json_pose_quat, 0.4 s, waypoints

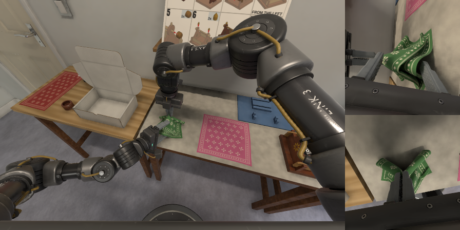R 556 14 98, 0 0 -100, -29 -96 0, 3. L 487 34 66, 73 -63 -27, -21 18 -96, 74. Base. Head 0 50. Camera 127 0 599, 64 0 -77, 0 -100 0
{"right": {"position": [0.556, 0.014, 0.098], "rotation": [0.000, -0.989, 0.147, 0.001], "gripper": 0.003}, "left": {"position": [0.487, 0.034, 0.066], "rotation": [0.252, -0.334, 0.724, -0.548], "gripper": 0.074}, "base": [0.000, 0.000, 0.000], "head": [0.001, 0.873]}

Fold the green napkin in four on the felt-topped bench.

{"right": {"gripper": 0.006}, "left": {"position": [0.486, 0.035, 0.073], "rotation": [0.259, -0.329, 0.714, -0.561], "gripper": 0.050}}
